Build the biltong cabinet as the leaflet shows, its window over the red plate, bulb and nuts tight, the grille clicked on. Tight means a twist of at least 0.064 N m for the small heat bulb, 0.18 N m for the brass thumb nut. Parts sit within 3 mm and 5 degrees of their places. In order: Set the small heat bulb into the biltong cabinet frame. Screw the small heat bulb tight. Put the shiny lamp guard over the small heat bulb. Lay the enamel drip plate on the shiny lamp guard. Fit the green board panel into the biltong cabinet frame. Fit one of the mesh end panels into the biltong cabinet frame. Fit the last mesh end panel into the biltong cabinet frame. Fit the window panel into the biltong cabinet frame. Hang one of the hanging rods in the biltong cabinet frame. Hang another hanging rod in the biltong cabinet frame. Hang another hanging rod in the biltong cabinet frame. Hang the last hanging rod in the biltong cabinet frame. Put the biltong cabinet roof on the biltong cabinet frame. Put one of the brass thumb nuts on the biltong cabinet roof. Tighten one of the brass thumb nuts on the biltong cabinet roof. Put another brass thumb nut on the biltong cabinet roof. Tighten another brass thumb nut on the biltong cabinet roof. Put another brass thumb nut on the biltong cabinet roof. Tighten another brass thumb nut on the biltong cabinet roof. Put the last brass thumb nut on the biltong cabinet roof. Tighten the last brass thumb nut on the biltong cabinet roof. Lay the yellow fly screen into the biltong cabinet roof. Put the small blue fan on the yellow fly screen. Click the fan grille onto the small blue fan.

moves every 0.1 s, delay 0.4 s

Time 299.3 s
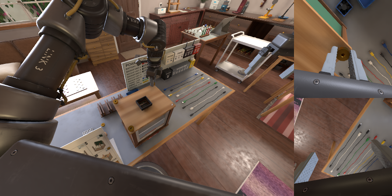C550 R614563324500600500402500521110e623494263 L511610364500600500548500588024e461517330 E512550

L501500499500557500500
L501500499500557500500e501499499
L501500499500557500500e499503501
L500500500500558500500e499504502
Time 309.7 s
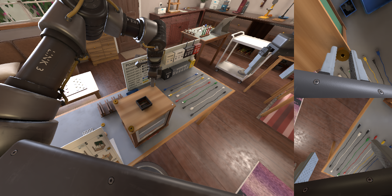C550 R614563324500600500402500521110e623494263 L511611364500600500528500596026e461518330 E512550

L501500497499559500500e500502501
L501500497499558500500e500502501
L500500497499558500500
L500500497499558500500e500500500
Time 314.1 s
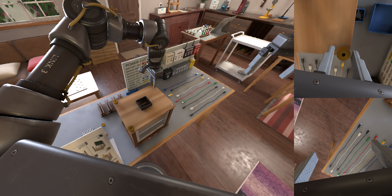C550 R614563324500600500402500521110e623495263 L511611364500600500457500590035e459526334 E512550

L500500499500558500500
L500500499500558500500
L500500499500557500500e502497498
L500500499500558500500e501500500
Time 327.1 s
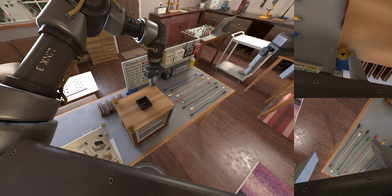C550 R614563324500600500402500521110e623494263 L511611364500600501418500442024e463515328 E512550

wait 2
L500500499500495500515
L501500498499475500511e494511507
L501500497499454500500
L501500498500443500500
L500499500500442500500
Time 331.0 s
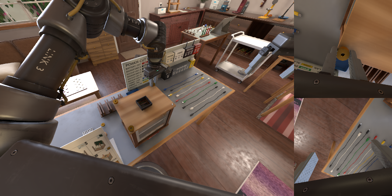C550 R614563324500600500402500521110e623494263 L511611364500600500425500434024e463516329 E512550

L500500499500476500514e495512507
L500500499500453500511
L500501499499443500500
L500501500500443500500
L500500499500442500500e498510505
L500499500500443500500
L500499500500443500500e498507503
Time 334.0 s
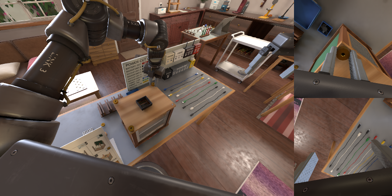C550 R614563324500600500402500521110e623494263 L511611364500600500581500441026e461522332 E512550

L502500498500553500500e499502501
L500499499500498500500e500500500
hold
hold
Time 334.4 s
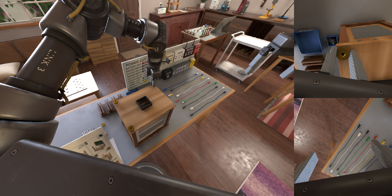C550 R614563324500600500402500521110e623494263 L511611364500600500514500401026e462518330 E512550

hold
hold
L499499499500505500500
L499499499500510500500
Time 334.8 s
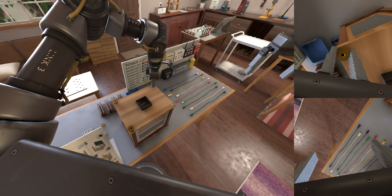C550 R614563324500600500402500521110e622494263 L511612364500600500496500400026e462518330 E512550

L500499499500509500500e500501501
hold
hold
hold
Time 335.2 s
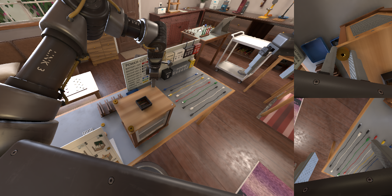C550 R614563324500600500402500521110e623494263 L511612364500600500492500400025e462517330 E512550

L500500499500506500500
L500500499500511500500
L499500499500509500500
hold
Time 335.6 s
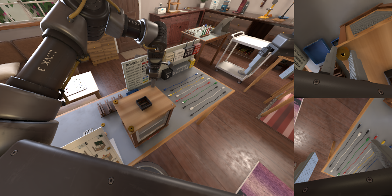C550 R614563324500600500402500521110e623494263 L511612364500600500486500401025e462518330 E512550

hold
L500500499500505500500e500503501
L500500499500510500500e499504502
L500500499500509500500
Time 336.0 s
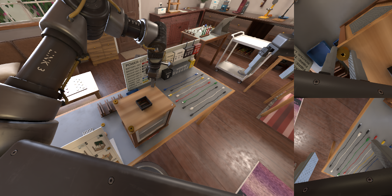C550 R614563324500600500402500521110e623494263 L511612364500600501475501403024e462517330 E512550

hold
hold
L500500499500507500500
L500500499500512500500
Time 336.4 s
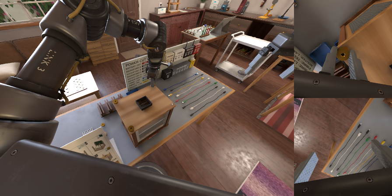C550 R614563324500600500402500521110e623494263 L511612364500600501467501406024e462518330 E512550

L500500499500510500500
hold
hold
L500500499500501500515
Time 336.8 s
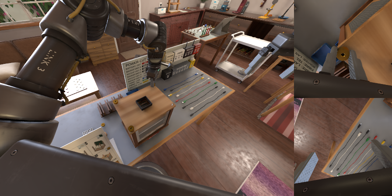C550 R614563324500600500402500521110e623494263 L511612364500600501460501408024e462518330 E512550

L500500499500501500514
hold
hold
hold
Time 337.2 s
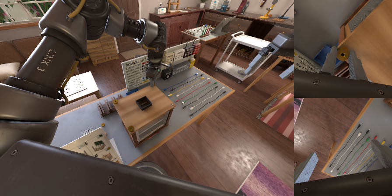C550 R614563324500600500402500521110e623494263 L511612364500600501455501411024e462517330 E512550

hold
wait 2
L499499500
hold
hold
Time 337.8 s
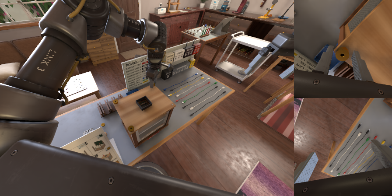C550 R614563324500600500402500521110e623494263 L511612364500600501455500411038e462517330 E512550

hold
L500492500
L498484501
L489484500
L478490499500499500500
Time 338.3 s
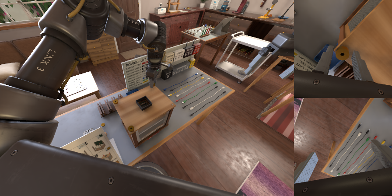C550 R614563324500600500402500521110e623494263 L511612364500600501455501411038e462517330 E512550

L461497498500496500500
L447502496499492500504e449497506
L439507494499485500500e440503507
L435511492500478500500
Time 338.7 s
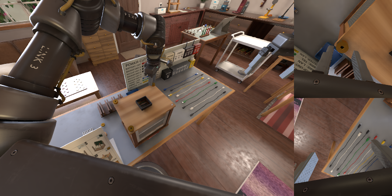C550 R614563324500600500402500521110e622494263 L508606364500600501454501411038e460514329 E512550

L436515490500474500500
L440518489500473500500e438521500
L443523486499472500500
L444528483499472501500
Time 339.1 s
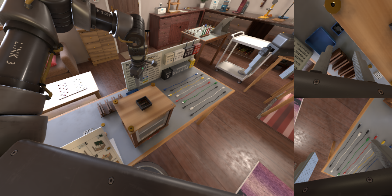C550 R614563324500600500402500521110e623495263 L486608362500600500470500405042e441513331 E512550

L446531480500472501500
L450533477500473500500e450530489
L455535475500473500500e451534487
L459537472499473500500e458534486
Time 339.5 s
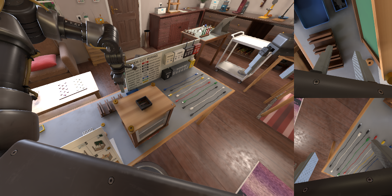C550 R614563324500600500402500521110e623494263 L461616357500600500509500400042e414520331 E512550

L464539470500472500500
L468541469500472500500e465538483
L470544466500473500500e467540481
L471545465500475500500e470540479
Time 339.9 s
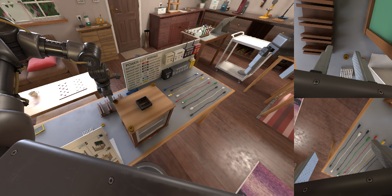C550 R614563324500600500402500521110e623494263 L441631347500600500547500412042e393532326 E512550

L476543468500482500500e475537480
L482538474500489500500
L489531484500495500500
L494523493500498500500
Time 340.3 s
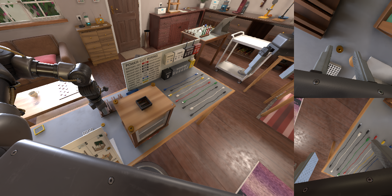C550 R614563324500600500402500521110e623494263 L427649334500600500578500437042e378548319 E512550

L498513499
hold
L500500500
hold
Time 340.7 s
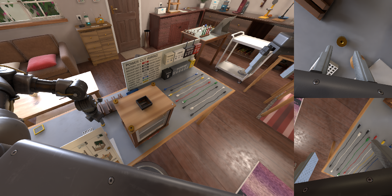C550 R614562324500600500402500521110e623494263 L420663325500600500586500450042e371560313 E512550

hold
hold
L500506501500501500500
L499513503
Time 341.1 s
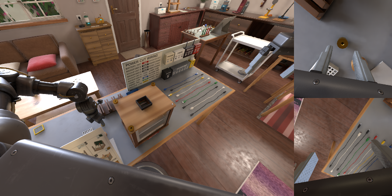C550 R614562324500600500402500521110e622494263 L420665325500600500586500450042e370562313 E512550

L499519503500502500500
L499521503
L499519501500501500500
L499513500
L500506500
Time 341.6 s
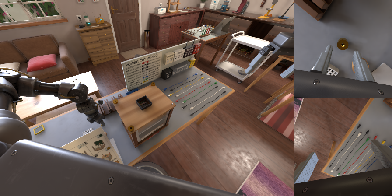C550 R614562324500600500402500521110e622494263 L420668325500600500586500449042e371563313 E512550

hold
hold
L500500500500500500471
hold
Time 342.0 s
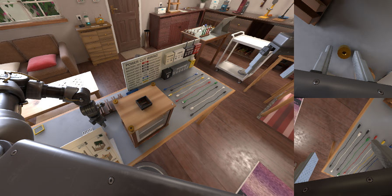C550 R614562324500600500402500521110e622494263 L419676326500600499585500448042e373568314 E512550

hold
hold
hold
hold
hold
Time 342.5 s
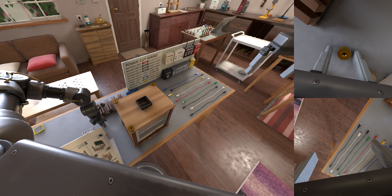C550 R614562324500600500402500521110e622494263 L419676326500600500585500448042e373568314 E512550

hold
L501487499
L501472500500499500500
L503456503500494500500e495472498
L506446506500489500500
L510442507500481501500
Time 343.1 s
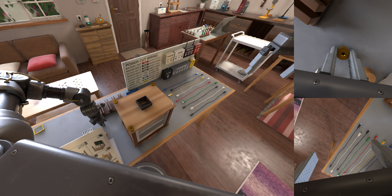C550 R614562324500600500402500521110e622494263 L419676326500600499585500448024e373568314 E512550

L514444508499475501500
L518447510499472500500
L521449511499471500500e516467511
L522450511499470501500e520459512
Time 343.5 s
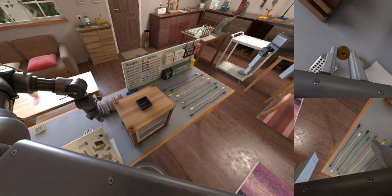C550 R614563324500600500402500521110e623494263 L421657328501600500591500458024e371559313 E512550

L524451511500470501500e523458511
L527453511500470500500e524456508
L529455510500471500500e526459507
L532458510500470500500e529464508
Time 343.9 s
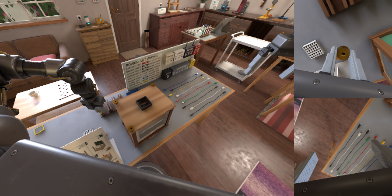C550 R614563324500600500402500521110e623494263 L429635331500600500600500497024e374546315 E512550

L535463509499471500500e533466508
L541467507499471499500e538464507
L545472503500470500500e540470508
L549479499500470500500e543480511
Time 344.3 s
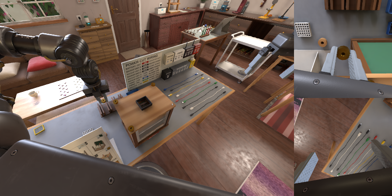C550 R614563324500600500402500521110e623494263 L438618335500600500594500534024e384528319 E512550

L550486497500471500500e544487512
L553491496500471499500e547491512
L553495496500471499500
L553497495500470500500
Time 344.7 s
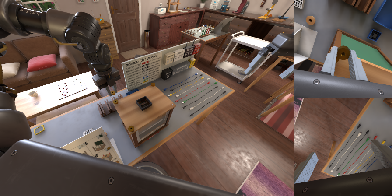C550 R614563324500600500402500521110e623494263 L457603338500600500567500574024e399514322 E512550

L552499495500470500500
L551500493500471500500
L551500492500471499500e548501502
L552500492500471499500
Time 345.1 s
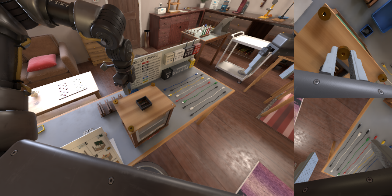C550 R614563324500600500402500521110e623494263 L480599336500600500531500595024e419510327 E512550

L554501492501470500500
L556502490501472500500
L558502487500475499500e555503489
L554502487500482499500e551497483
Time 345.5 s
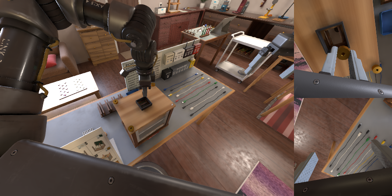C550 R614563324500600500402500521110e623494263 L501599333500600500489500599024e440511330 E512550

L544501489501489499500e542498483
L529504492
L516506496500499499500
L505505499
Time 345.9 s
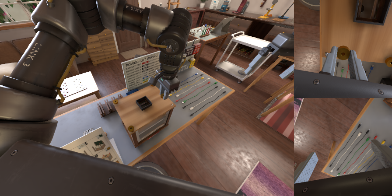C550 R614563324500600500402500521110e623494263 L525600328500600500452500588024e463513327 E512550

hold
L500500500500500500500
hold
hold
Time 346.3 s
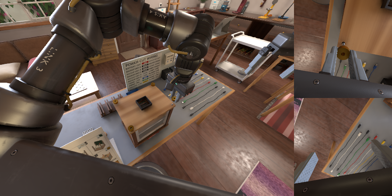C550 R614563324500600500402500521110e622494263 L536602326500600500446500584024e476514323 E512550

L499500500500497500500
L499501500500495500500
L499501500500494500500
L500502500500494500500
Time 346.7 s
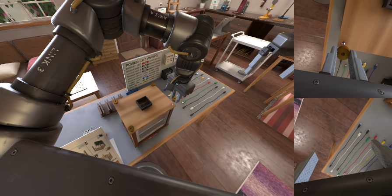C550 R614563324500600500402500521110e623494263 L536602326500600500446500584024e476514323 E512550

L500502500500494500500
L500502500500494500500
L500503499500493500500
L500505499500493500500
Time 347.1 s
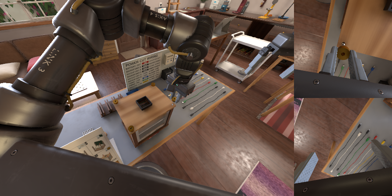C550 R614563324500600500402500521110e623494263 L536602326500600500440500580024e477515323 E512550

L500511499
L500515500
L499514500
L498509500
